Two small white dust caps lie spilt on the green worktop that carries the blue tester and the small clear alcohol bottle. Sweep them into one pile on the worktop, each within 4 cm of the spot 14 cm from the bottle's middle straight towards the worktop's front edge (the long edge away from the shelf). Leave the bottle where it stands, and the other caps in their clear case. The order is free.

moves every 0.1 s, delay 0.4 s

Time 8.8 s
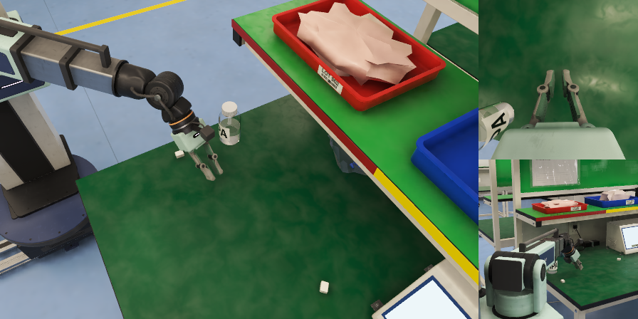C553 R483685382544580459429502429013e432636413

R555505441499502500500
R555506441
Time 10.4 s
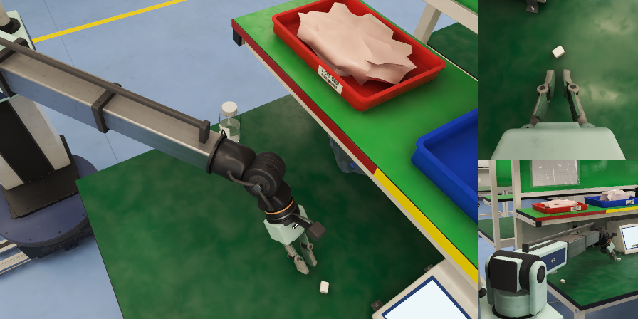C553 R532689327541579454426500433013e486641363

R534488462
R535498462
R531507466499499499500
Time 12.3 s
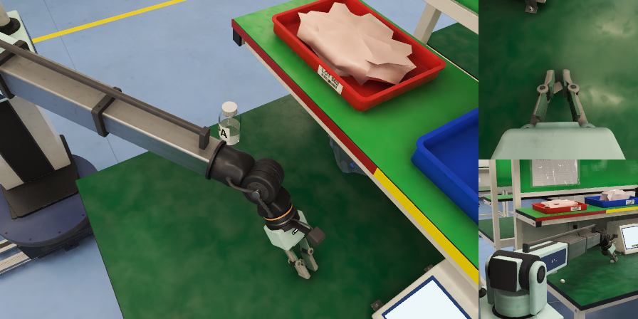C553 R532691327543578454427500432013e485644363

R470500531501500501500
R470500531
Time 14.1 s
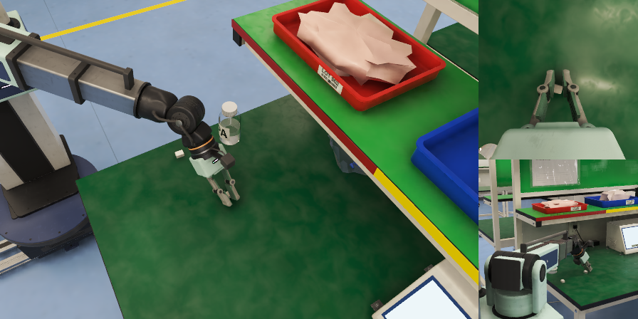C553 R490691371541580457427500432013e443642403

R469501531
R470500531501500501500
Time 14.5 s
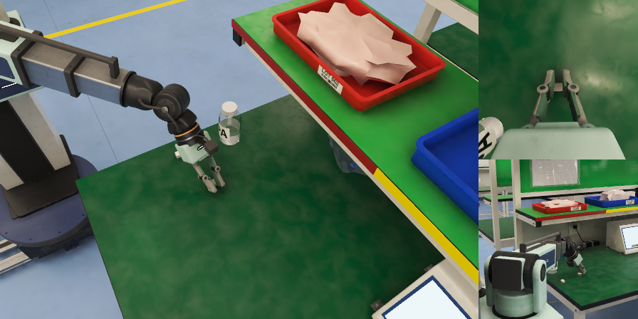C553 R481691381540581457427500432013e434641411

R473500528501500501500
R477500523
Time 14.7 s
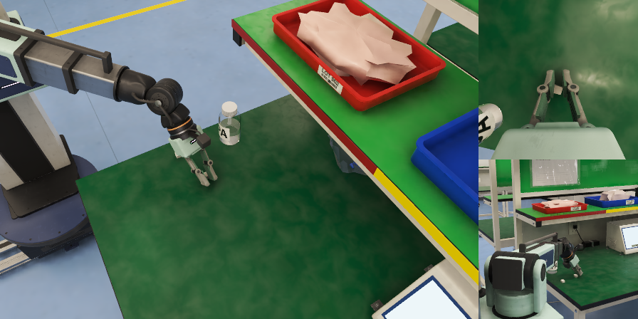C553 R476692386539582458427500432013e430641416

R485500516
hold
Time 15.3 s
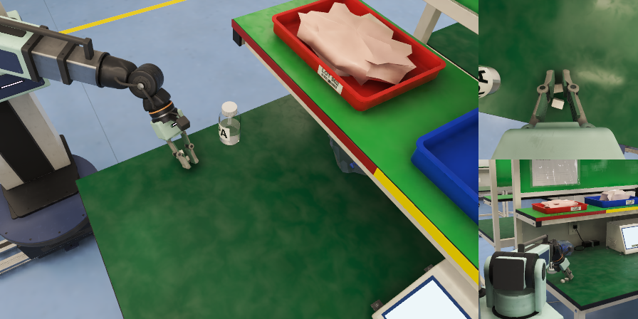C553 R464691398538582458427500432013e418640426

hold
R498483501501500500540
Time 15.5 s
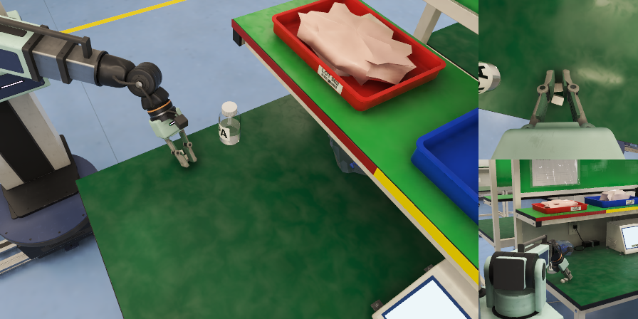C553 R464691399538583459427500432013e417640427

R495467503501500500540
R484451509500500500540
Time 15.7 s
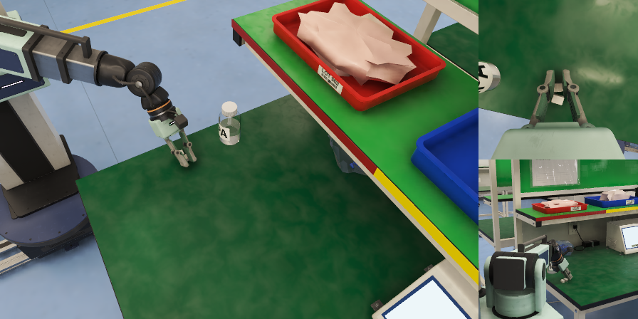C553 R463691399538583459427500432013e417640427

R473446516500500500540
R462448524500500500540
R457453527500500500530
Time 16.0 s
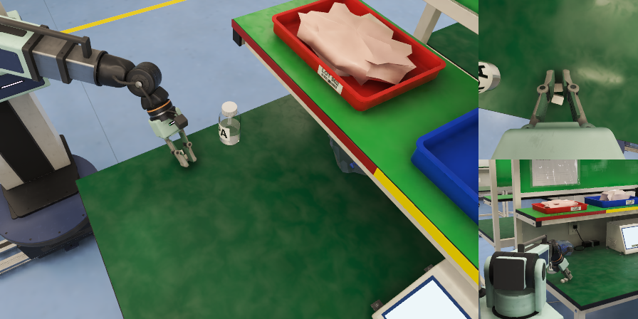C553 R463691399538583459427500432013e417640427

R459462526
R466471522
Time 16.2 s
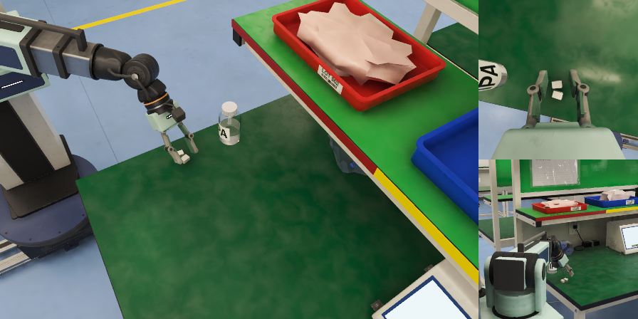C553 R462684400538583459427500432050e416634427

R477482514
hold
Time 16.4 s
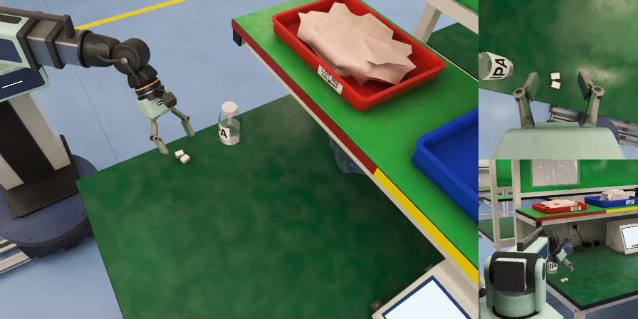C553 R457675403538583459427500432079e411626430

hold
hold
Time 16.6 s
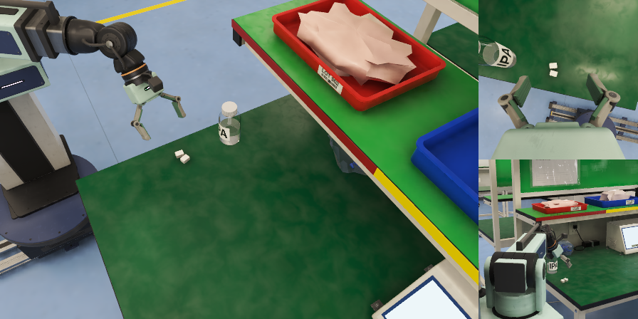C553 R450668408538583459427500432096e404621434

hold
hold
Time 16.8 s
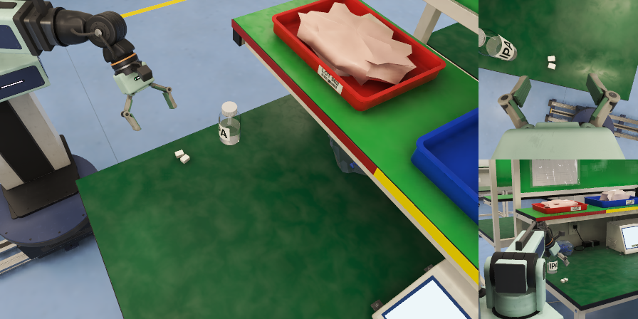C553 R446665411538583459427500432096e399618437

hold
hold
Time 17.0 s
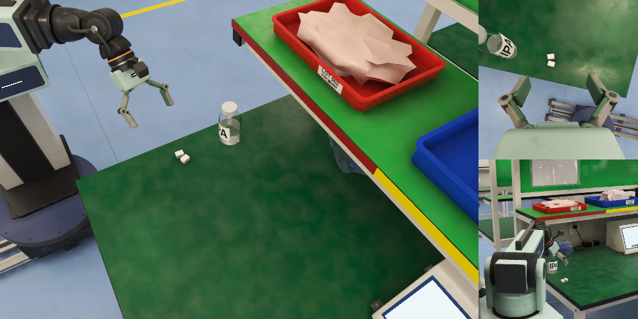C553 R445664411538583459427500432096e398617437

hold
hold
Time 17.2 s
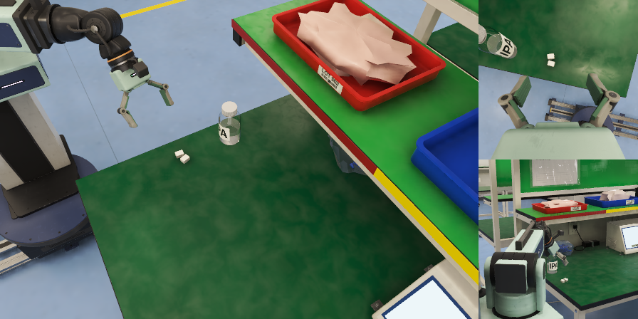C553 R445664411538583459427500432096e398617437

hold
hold
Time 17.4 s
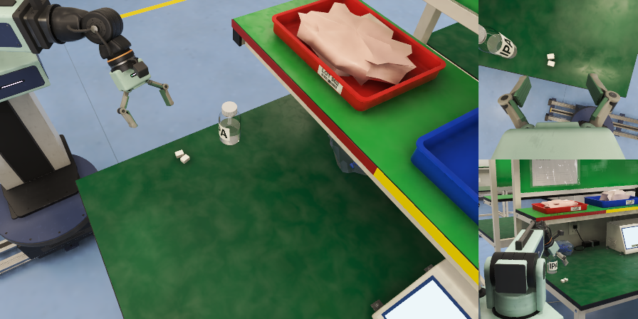C553 R445664411538583459427500432096e398617437

hold
hold
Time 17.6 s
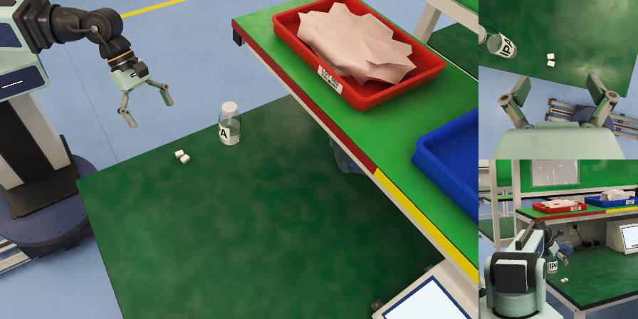C553 R445664411538583459427500432096e398617437

hold
hold
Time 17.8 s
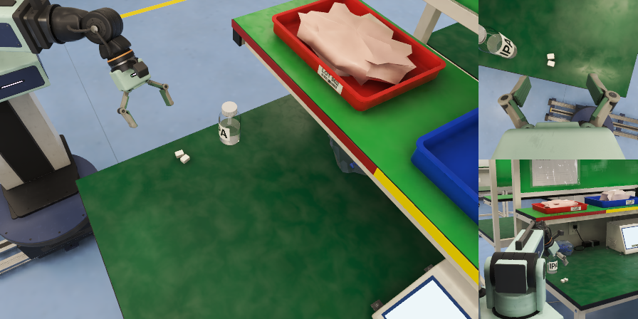C553 R445664411538583459427500432096e398617437

done
